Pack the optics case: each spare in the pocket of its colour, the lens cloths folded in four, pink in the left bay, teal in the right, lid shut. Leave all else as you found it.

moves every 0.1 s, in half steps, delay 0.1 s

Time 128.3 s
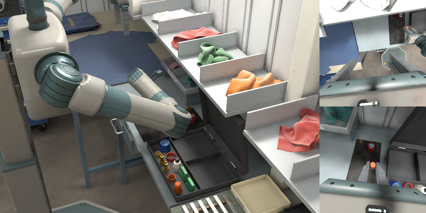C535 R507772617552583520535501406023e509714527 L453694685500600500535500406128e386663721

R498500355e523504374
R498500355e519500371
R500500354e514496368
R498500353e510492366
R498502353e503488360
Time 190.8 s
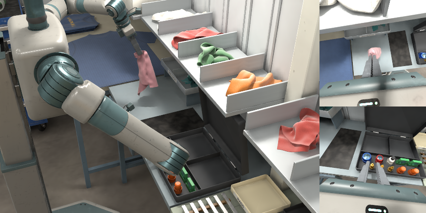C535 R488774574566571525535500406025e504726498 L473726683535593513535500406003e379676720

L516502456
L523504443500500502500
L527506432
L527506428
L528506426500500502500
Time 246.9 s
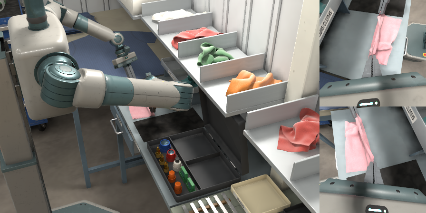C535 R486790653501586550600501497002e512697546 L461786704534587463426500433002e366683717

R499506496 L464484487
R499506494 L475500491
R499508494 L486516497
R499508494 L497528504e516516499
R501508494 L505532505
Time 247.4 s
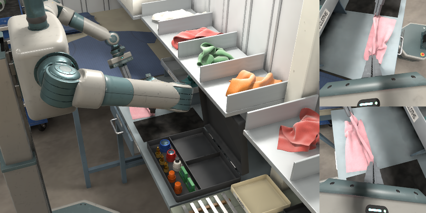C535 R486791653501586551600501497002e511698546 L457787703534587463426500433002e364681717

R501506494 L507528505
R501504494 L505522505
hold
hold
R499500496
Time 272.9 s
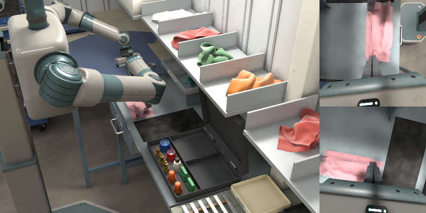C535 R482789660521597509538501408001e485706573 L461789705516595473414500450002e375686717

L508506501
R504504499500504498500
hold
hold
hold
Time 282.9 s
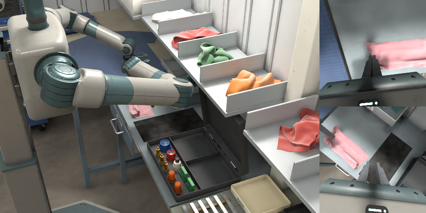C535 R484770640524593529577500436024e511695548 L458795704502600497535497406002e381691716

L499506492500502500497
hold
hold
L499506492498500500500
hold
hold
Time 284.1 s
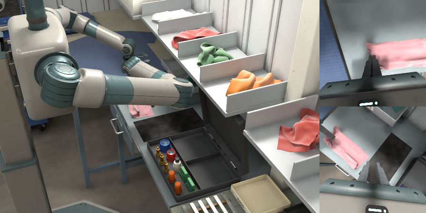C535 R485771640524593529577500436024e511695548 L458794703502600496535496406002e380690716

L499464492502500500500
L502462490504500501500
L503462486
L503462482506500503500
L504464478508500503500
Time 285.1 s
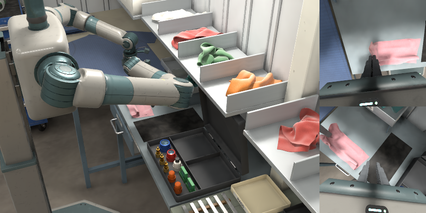C535 R485770640524593529577500436024e511695548 L460782697499600503535504406002e382688717

hold
hold
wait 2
R501496486 L500492490502500500500
R501490474502500498500 L503488482504502501500
R504484454 L507478471506502501500
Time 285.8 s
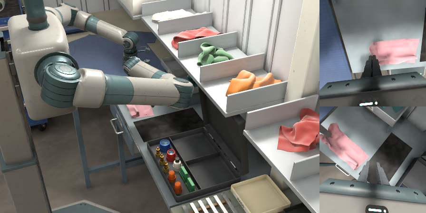C535 R485770639524593529577500436024e512695547 L460780696498600505535505406002e383688717

R503478440505500497500 L511472461508502503500
R505474428505500497500 L510468455509502504500
R506472424505500495500 L511466453509502504500
R508472422505500497500e528488438 L513468454511502504500
R508474422e528484438 L513472452511502504500
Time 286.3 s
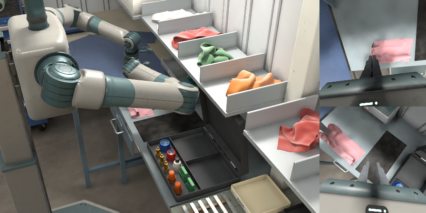C535 R486766627526591532577501436024e517694536 L462775689497599510533511406002e389690716

R510476423502500498500e528480436 L513480450513502504500
R510478421 L514486448515502505500
R510478421 L516490448517502505500
R510478421 L516492448517502507500
R510478423 L514496446517502507500e576530471
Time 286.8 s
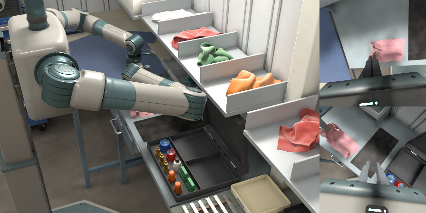C535 R488762613527590533577501436024e522691523 L465772680494598519532520407002e400695713

R510480423 L514502446519502508500
R512482425 L514510444521504506500
R512484425e515480430 L516516444523504506500e587532457
R514484425 L516520444523504506500e593522456
R514486425 L516522446523504506500e600512453
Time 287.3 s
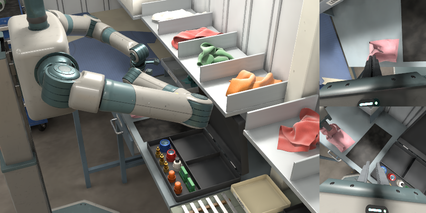C535 R490758599527590533577501436024e525688510 L468774670490594532529533410002e415701706

R513488429 L516526448523504508500e600506453
R510488433 L513528450521504508500e597504449
R509490441 L512532455521504506500e591502449
R508492447 L511534461519504506500e584498450
R507494452 L508536467517502505500e578496451
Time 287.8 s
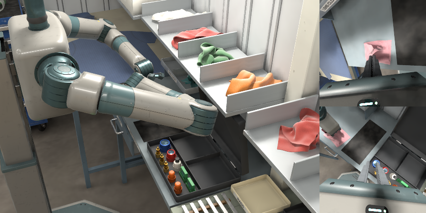C535 R492756586527590533577501436024e526685497 L471780660487588546525547416002e433702696

R508496457 L510534469515502505500e574494451
R505496462 L507530473513502504500e563494457
R503498470 L506524479512502502500e552496461
R502498480 L503516486e533498474
hold
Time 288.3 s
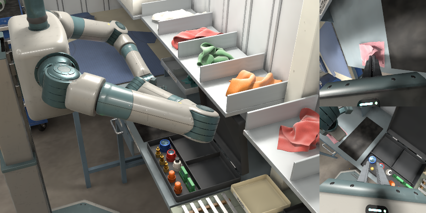C535 R494756579527590533577501436024e525684489 L472786655485583554522556420002e445701688

hold
hold
L498498500
hold
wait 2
L498498502
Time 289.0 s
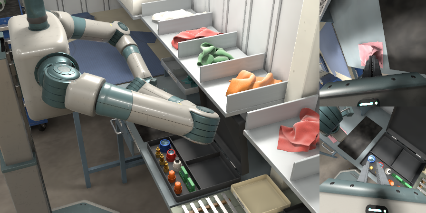C535 R494756578527590533577501436024e525684488 L473787655485582555522557421002e445701688

L498500502
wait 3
L498498500
hold
L498500498502500500500e509496496
L499504496e516492491
L499508492504500501500e526492482
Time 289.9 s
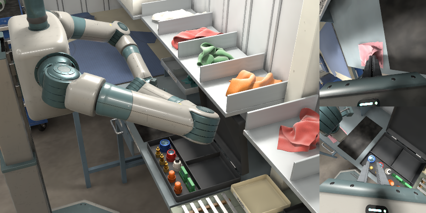C535 R494756578527590533577501436024e525684488 L473787655485582555522557421002e446701687

R498498500 L500512488506500501500e531492477
L503514486506500501500e531494473
L503514486506500501500e532496471
L500512488e529494475
L500508490504500501500e526492478
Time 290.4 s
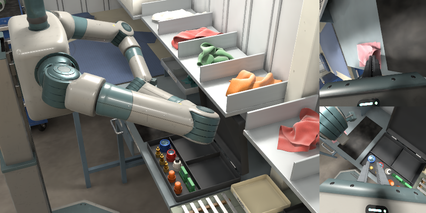C535 R494756578527590533577501436024e525684488 L473790653485580558521560423002e451700683

L499504494e519492485
hold
hold
hold
hold
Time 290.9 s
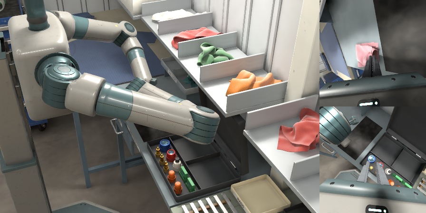C535 R494756578527590533577501436024e525684488 L473791652484579559521561424002e454698681

L498498500500500500520
hold
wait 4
L498494498e509492496
L501488494e516484493
L504478487e526470489
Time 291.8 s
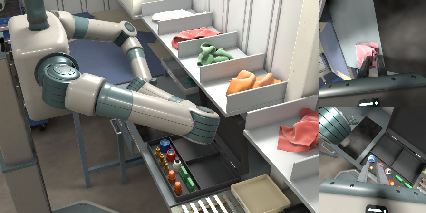C535 R494756578527590533577501436024e525684488 L473790652484579559521561424022e454698681

L505470483e526468489
L506464479
L506460481496500497500
L505456495487502492500
L504454513477502484500
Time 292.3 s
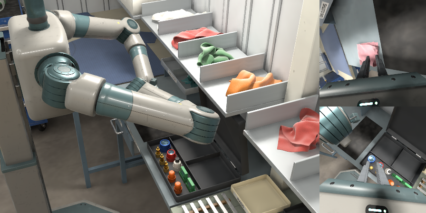C535 R494756578527590533577501436024e525684488 L474785649485580559521560423022e457692681

L501452529467502478500
L499452538462502475500
L499452540460504472500
L498452542460504472500
L500454545463506471500
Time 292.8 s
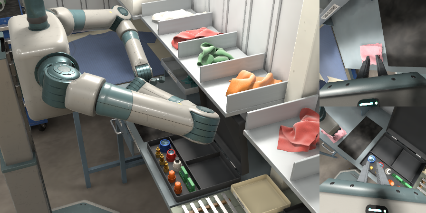C535 R494756578527590533577501436024e525684488 L475776654499592540527539412022e440682701

L503456551465506469500
L507462560471506468500
L510468567477506469500
L513474574483506468500
L514480578487506469500
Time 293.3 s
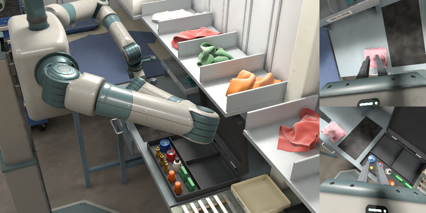C535 R494756578527590533577501436024e525684488 L476769665518596520529514405022e412674716

L514484580489506470500
L514484578491504470500
L512486567493504474500
L510488555496504479500
L506490534497502485500
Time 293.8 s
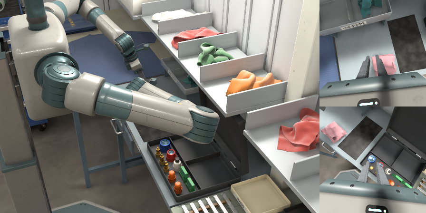C535 R494756578527590533577501436024e525684488 L479766680537592512527502404022e391671720

hold
hold
hold
hold
hold
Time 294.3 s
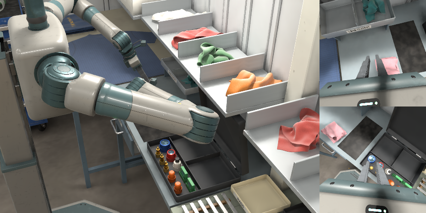C535 R494756578527590533577501436024e525684488 L480765683541590511527499404022e388670721

hold
hold
L499498496
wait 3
R496502513500504502521 L499498504500504498500
R490506531497508504500 L497496514501506496500
R484514556495514507500 L497494528501510494500
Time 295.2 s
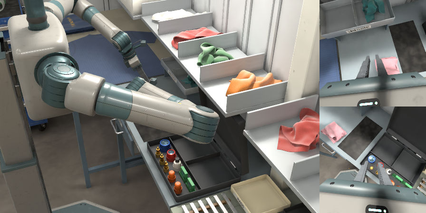C535 R494756580527591532576501435045e525684490 L480765684542590511525499403022e387670721

R480518578494518509500 L495492540501512492500
R475522591494522513500e490530620 L494490546502514490500
R474522597494524513500e488526624 L493490550502514490500
R472522599492524513500 L493490550502514490500
R474522599492524513500 L493488550502514490500
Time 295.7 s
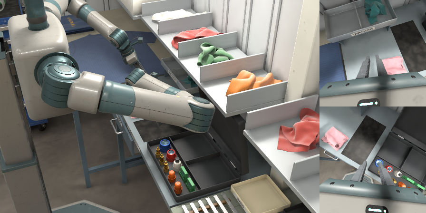C535 R490761596524594524566503425045e524690512 L479764692547588507517499401022e378668721

R474522599494524513500 L493488550502514490500
R474524599494524513500 L493488550502516488500
R474522599494524513500e463524605 L493488550502516488500
R474524599494524513500e459520604 L493488550502516488500
R474522597494524513500 L493488548502514490500
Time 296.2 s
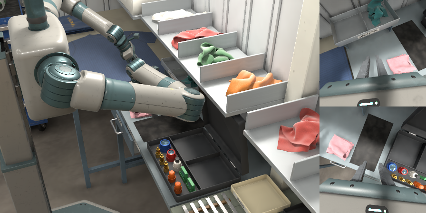C535 R485765616518597515552504415045e518695534 L478763702554584503507499400022e369665721

R475526595496524513500 L496490544501512492500
R478530589496524511500 L497492540501508494500
R478536585498522512500 L498492534501506496500
R481540580500522512500 L501492529
R482542576500520512500 L500492524
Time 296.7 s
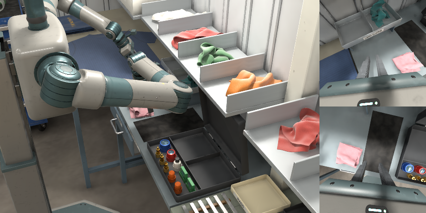C535 R481772634512599509538504408045e508700550 L477761710557582500501499400022e365664720

R482544574502520513500 L502492525
R485544572500520512500e446520559 L502492523
R485546572502520513500e444520561 L502494523
R486544567500518510500e444516559 L500494522
R488546553501514508500e449520546 L499496516
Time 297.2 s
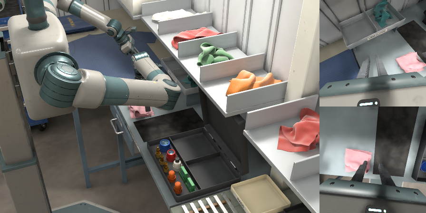C535 R478781648504600507525506403045e498704561 L478761715557582500500499400022e365663720

R494544535e459518533
R496540520
R499532508502502500500 L500496498
R499518504
hold
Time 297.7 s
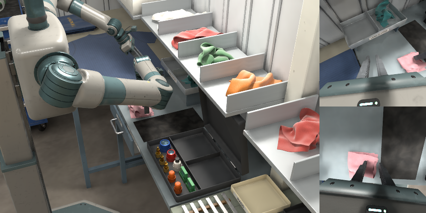C535 R477788653502600507521507402045e492707565 L478760717557582500500500400022e365663720

hold
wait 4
R499498496
L498498498
hold
hold
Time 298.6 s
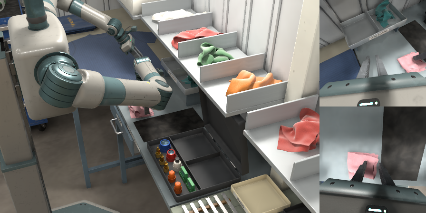C535 R477789653502600508521507402045e492708565 L478760717557582500500500400022e365663720

R498500498500500500508
R498504498
R498510498
R498516500
R498520500
R498522500
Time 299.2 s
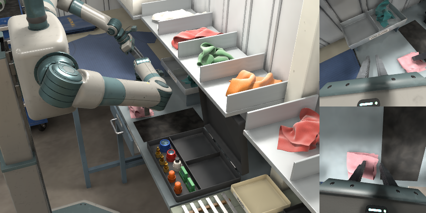C535 R477791653502600507521507402053e491709566 L478760717557582500500500400022e365663720

R500522500
R498522500
R498518500
R498514500
hold
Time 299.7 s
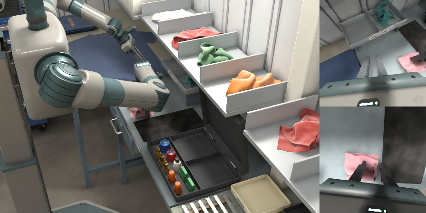C535 R477794653502600507521506402054e489710566 L478760717557582500500500400022e365663720

R498512500
hold
hold
hold
hold
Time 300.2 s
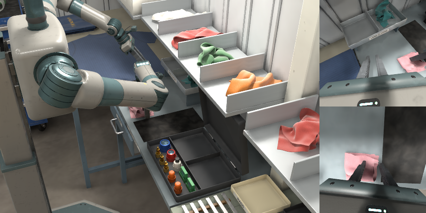C535 R477795653502600506521505402054e489710567 L478760717557582500500500400022e365663720

R498510498506500501492
hold
R497510506506500499495
hold
R497510508506500499500
